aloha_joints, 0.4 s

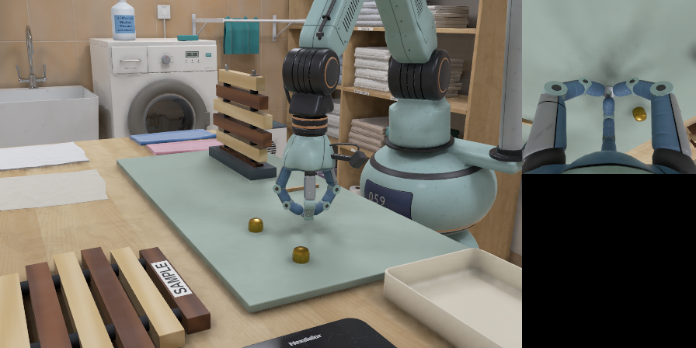R joints -17 28 105 -3 40 27, 451 145 35, 0 0 -100, 99 -14 0, 15, tips 0 -15 132, 13 7 132, -14 8 132. Torso joints 280. Base. Camera 1039 795 363, -58 -77 -28, -80 60 1
[-0.300, 0.492, 1.832, -0.058, 0.693, 0.478, 0.10, 0.000, -0.015, 0.132, 0.013, 0.007, 0.132, -0.014, 0.008, 0.132, 0.280, 0.000, 0.000, 0.000]

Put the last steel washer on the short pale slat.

[-0.207, 0.299, 1.883, -0.034, 0.833, 0.364, 0.00, 0.000, -0.014, 0.131, 0.009, 0.005, 0.130, -0.011, 0.007, 0.130, 0.280, 0.000, 0.000, 0.000]
